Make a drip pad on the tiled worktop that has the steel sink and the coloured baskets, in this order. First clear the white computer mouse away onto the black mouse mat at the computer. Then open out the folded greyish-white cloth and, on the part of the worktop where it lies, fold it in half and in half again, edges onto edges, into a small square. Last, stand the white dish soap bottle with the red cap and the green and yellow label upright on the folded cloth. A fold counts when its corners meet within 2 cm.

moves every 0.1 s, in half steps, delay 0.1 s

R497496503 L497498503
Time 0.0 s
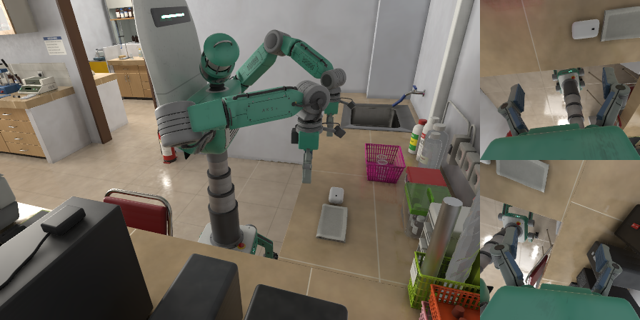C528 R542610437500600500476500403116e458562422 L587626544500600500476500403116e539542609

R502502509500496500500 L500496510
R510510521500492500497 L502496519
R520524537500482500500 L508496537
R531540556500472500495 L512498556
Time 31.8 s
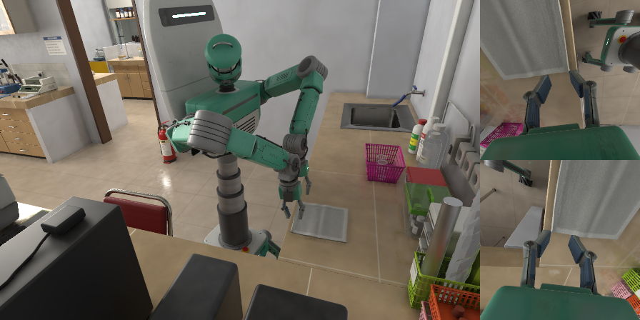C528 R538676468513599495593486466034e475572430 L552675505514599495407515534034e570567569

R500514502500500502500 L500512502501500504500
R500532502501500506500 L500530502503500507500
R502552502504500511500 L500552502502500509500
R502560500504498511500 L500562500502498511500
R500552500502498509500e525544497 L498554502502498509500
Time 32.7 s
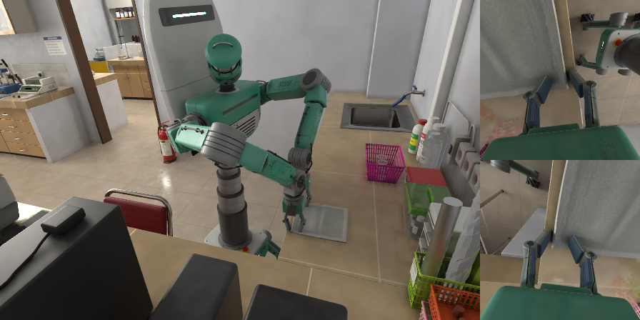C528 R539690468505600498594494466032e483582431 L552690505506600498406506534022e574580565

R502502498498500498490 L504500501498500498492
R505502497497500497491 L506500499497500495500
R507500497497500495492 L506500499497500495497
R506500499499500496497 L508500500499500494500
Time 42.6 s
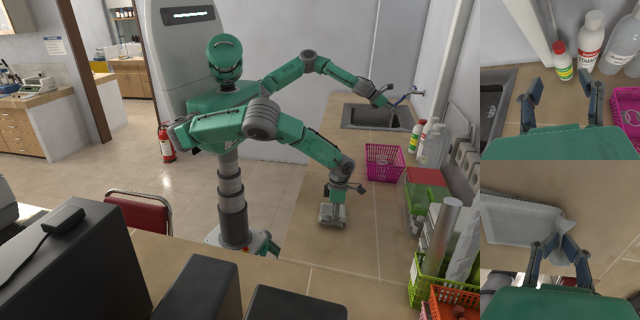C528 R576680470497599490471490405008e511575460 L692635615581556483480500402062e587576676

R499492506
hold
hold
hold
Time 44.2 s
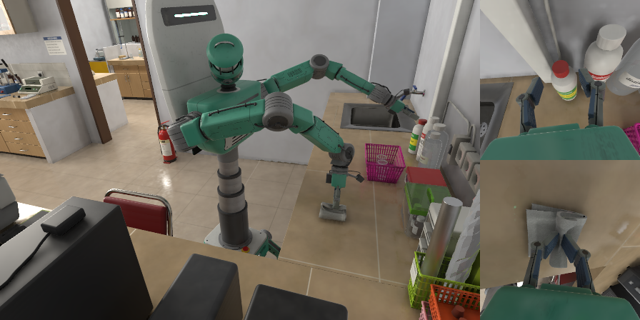C528 R583685489488593466473464411008e524582486 L715642609584551482480500402062e599582655

R498496508511500494500 L507496497
R501496515516498493526
R505496524520500494500
R508494537522500493500
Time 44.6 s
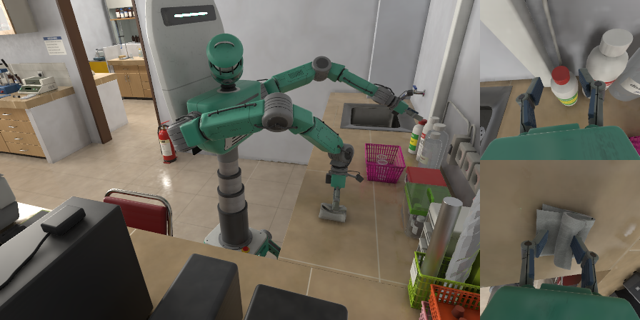C528 R584685492492597476472475407043e523581482 L717642609585550482480500402062e599583653

R510488545525500491500
R511474543526500492505
R510448529524500493500
R508424508520500494510e480480463
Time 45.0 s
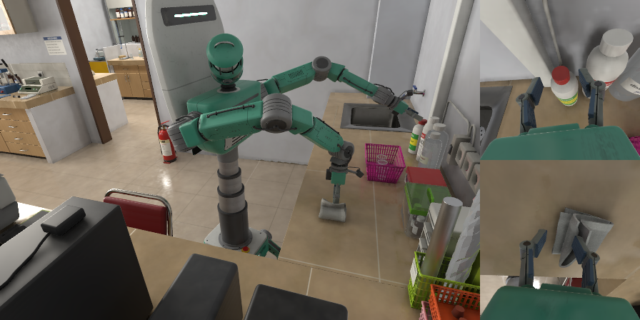C528 R586682500497600492471491405048e521579478 L717642609585550482480500402062e599583653

R507410487513500495500
R506412475507500497503
R505430477
R502454482
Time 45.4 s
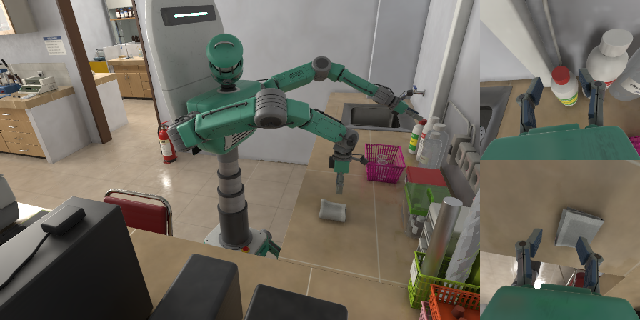C528 R589664498500600499471499404060e516571472 L717642609585550482480500402062e599583653

R498476491
hold
hold
hold
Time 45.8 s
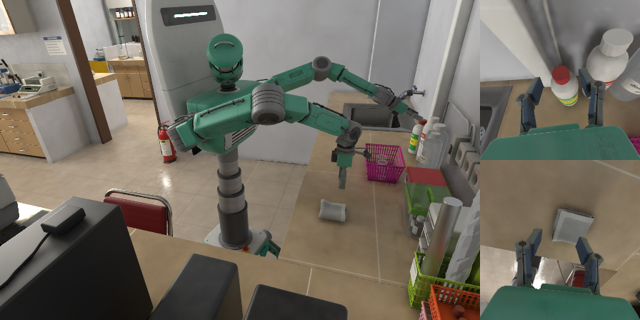C528 R589661496500600499471499404060e515570472 L717642609585550482480500402062e599583653

hold
hold
L492496500
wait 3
L503504497
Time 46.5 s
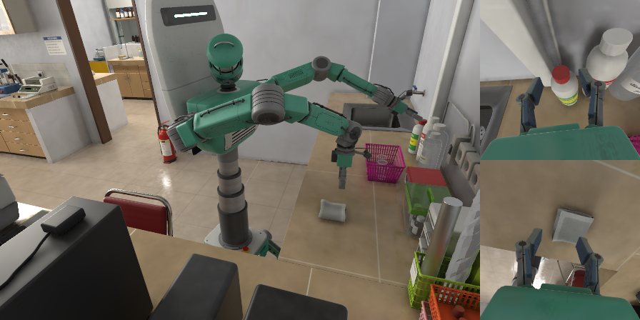C528 R589661496500600499471499404060e515570472 L717642609585550482480500402062e599583654

L511512496
L520520494
L526524495
L524520493
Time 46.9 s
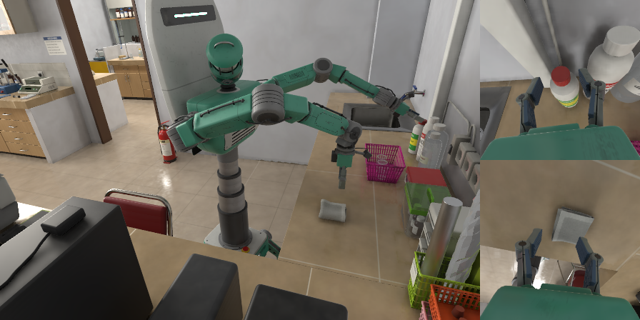C528 R589661496500600499471499404060e515570472 L721647608585550482480500402062e602586647

L520514494
L511510494
L505506495
hold
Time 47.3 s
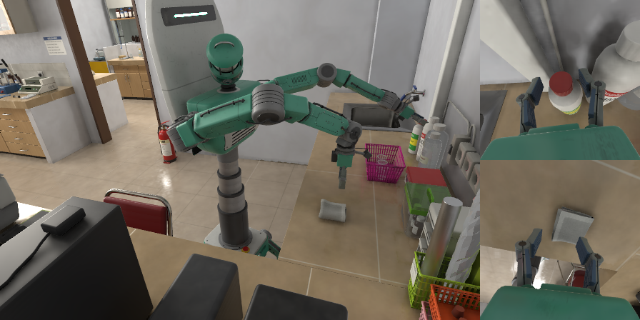C528 R589661496500600499471499404060e515570472 L726650607585550482480500402062e603590639

hold
hold
L490496500500498498465
hold
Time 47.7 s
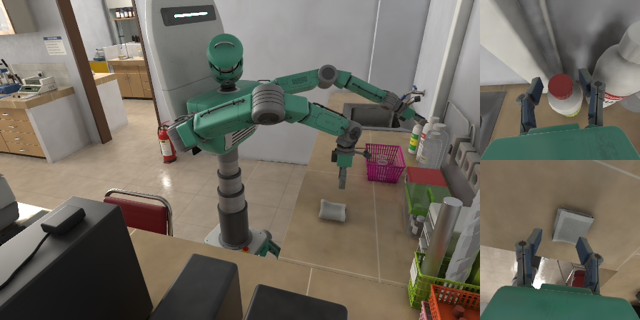C528 R589661496500600499471499404060e515570472 L727650607585550483480500402062e604590639

L490498500500500500500
hold
hold
hold
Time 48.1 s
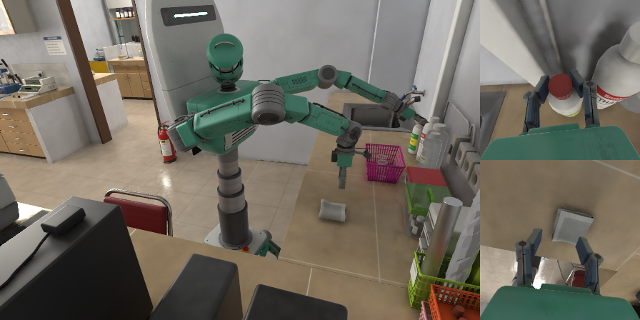C528 R589661496500600499471499404060e515570472 L727650607585550483480500402031e604591638

L488492499
L486484499
L481470502
R496496499 L474454505
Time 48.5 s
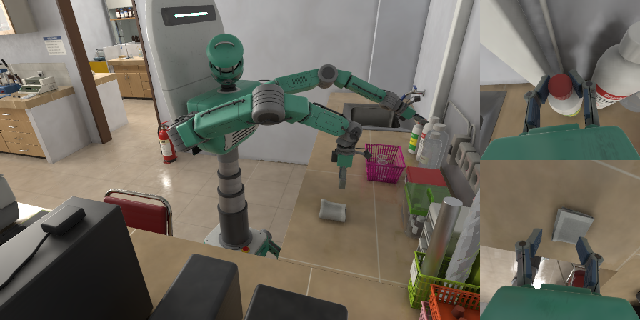C528 R589661496499600499471499404060e515570472 L726647608585550483480500402031e603588640

L461446508
L448442513
L446446515
L452458512
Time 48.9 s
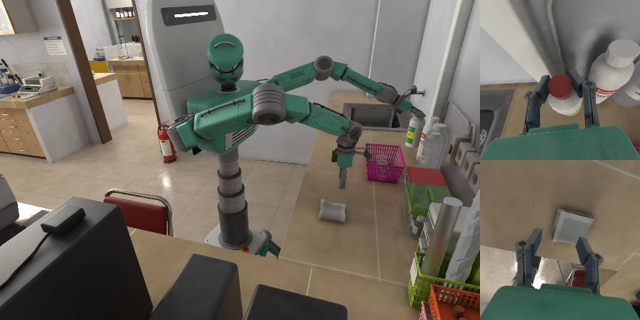C528 R589660496500600499471499404060e515570472 L718637610585550483480500402031e599579651

L468472507
hold
hold
hold
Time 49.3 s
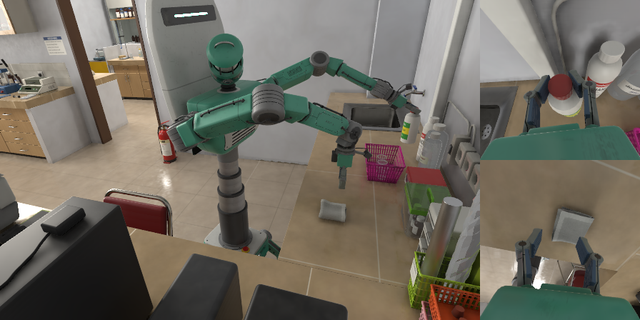C528 R589661496500600499471499404060e515570472 L715635611585550483480500402031e597576655

hold
R490496492500494500500 L480484500
R484496480500488498508 L464474498500502500500
R475494466500480498500 L437456498500504500500
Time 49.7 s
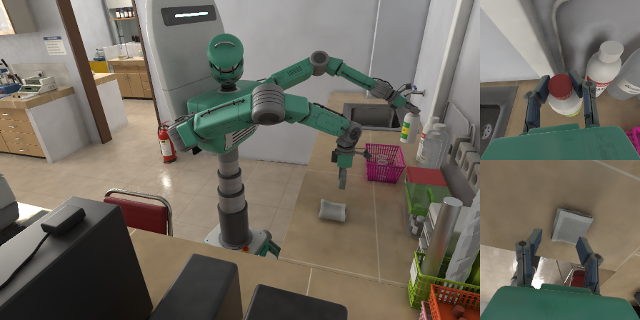C528 R588661494500600499475499403060e514570470 L713633611585550482480500402031e595575658

R469494456500472498515e477504456 L418444498500506500500
R463494447500466498500 L406436498500506500500
R462496442501464496521 L403436495500506500500
R462496440501464496500 L403446483500508500500
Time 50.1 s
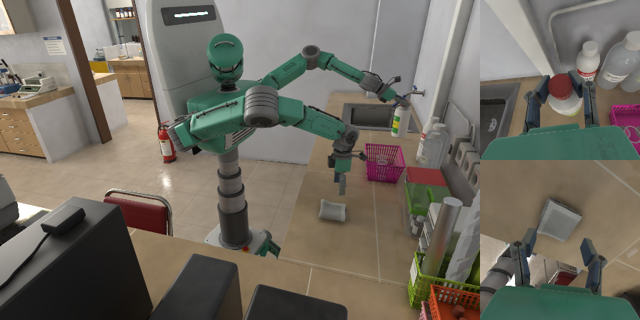C528 R581660483502600500500500400082e507568460 L693620610584549479475500403031e586569673

R462496442501464496506 L407456467500508500500
R462494442500464498500 L414472446500510502500
R464494441500464498507e464512451 L420484427500512502500
R464496441500464498500 L422492417500512500500
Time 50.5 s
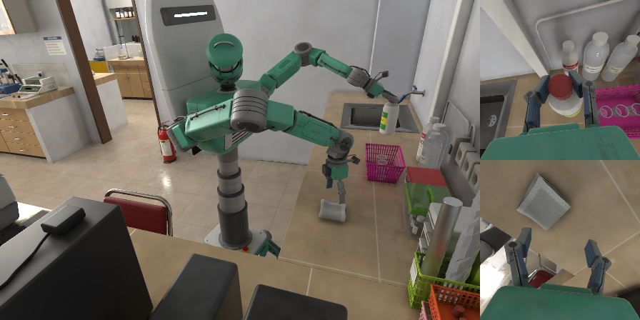C528 R575659472504600501523500403095e498568449 L678616601583550473469500405031e581566678

R462496442500464498507 L421496413500512500500
R461496444500464498500 L421496413500512500500
R461494444501464496507 L421494415500514500500
R462494442501464496500 L423496415500514500500
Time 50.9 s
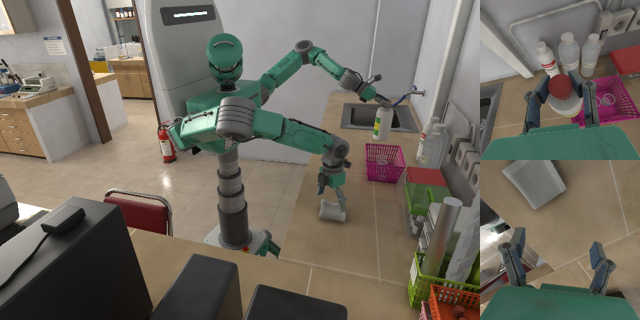C528 R567659461505600503548500412108e489569440 L663616583580549466461500408031e582562673

R464494443501464496506e457520462 L423494415500512500500
R465496445500466498500e461524465 L423494413500512500500
R466496449500468498500 L421494413500512500500
R473494463500476498500 L423494415500512500500
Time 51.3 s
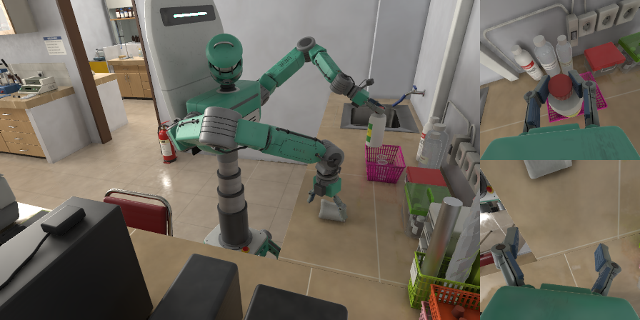C528 R561659449506600505568500426114e479573432 L647616565577549460454500411031e584558663

R481496475500484498500 L421496415500514500500
R490498488500492500500 L423496415500514500500
L423496415500512500500
L423494415500512500500
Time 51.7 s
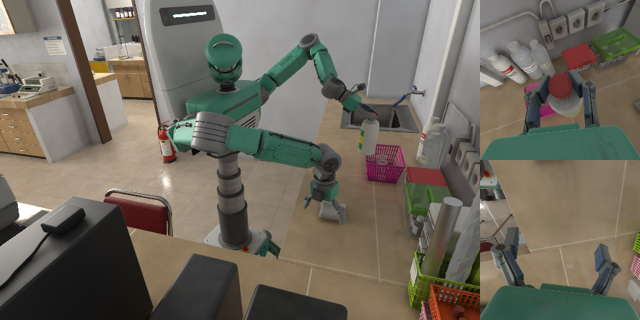C528 R559659446506600506573500432114e476573430 L630616545573550452445500416031e586553649

L422496417500512500500
R496496501 L422494417500514500500
L423496415500514500500
L423494415500512500500
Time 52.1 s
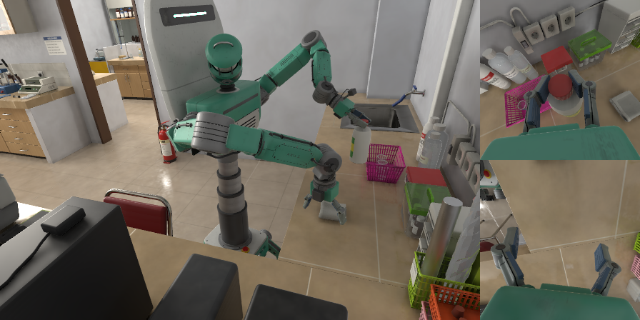C528 R558659446506600506573500432114e476573430 L616616529568550447438500421031e586549633

L422498417500512500500
L424506420500512500500
L427518422500512500500
L429530423500512500500
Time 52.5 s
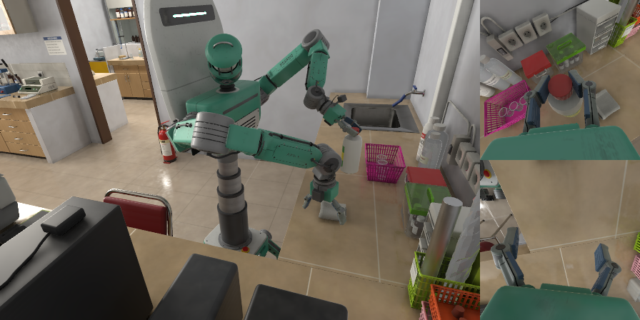C528 R558659445506600506573500432114e476573430 L599619509563550441432500427031e583548615

L431538425498512500500
L432544428498510500500
L435546432500510500500
L445550445500510500500
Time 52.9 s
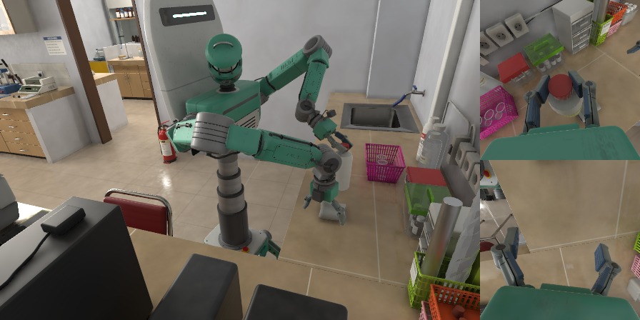C528 R558659445506600506573500432114e476573430 L587628495560550437427500431031e581553595

L458552458500508500500
L476552478
L491550494500502500500
L497542503
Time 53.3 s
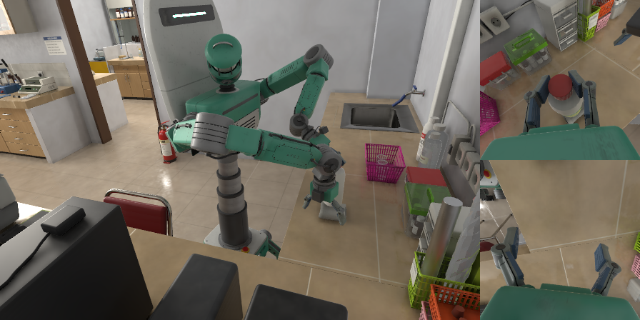C528 R558659445506600506573500432114e477573430 L582641489557550435425500434031e581562585

L499532506
L499520506
L499510504
hold
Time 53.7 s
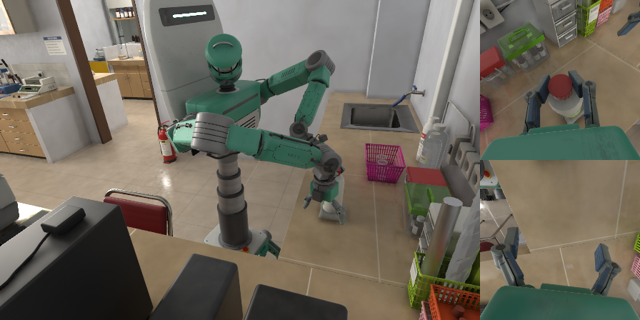C528 R558659445506600506573500432114e477573430 L582645489557550435425500434031e582565583

L499500504500500500540
hold
hold
hold
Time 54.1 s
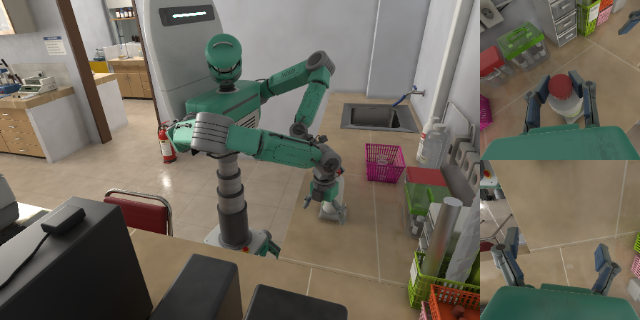C528 R558659445506600506573500432114e477573430 L582646489557550435425500434031e582566583

hold
hold
hold
hold
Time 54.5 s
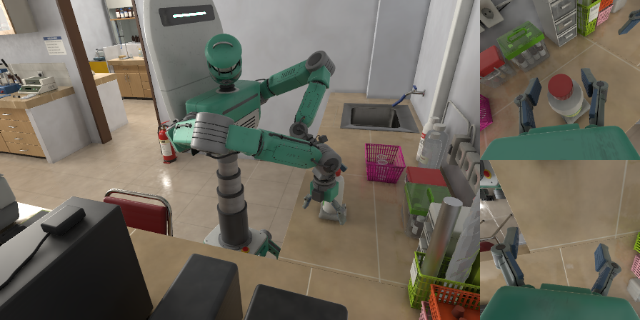C528 R558659445506600506573500432114e477573430 L582646489557550435425500434072e582566583

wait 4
R501496504 L501498504
L503498507
hold
R499496504
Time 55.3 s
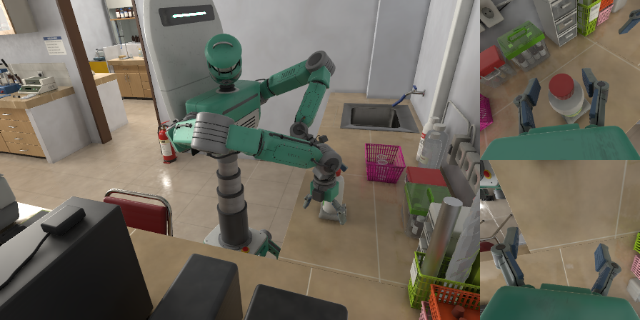C528 R558659446506600506573500432114e477573430 L582646490557550435425500434072e582566584

hold
hold
L496490507
L491482512
L480466524
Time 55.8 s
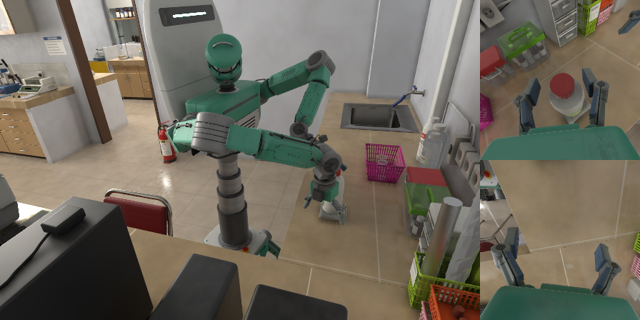C528 R559659446506600506573500432114e477573431 L581644490557550435424500434072e582564585

L472450533500500500520
L469428540
L469412540500500500539
L469404538
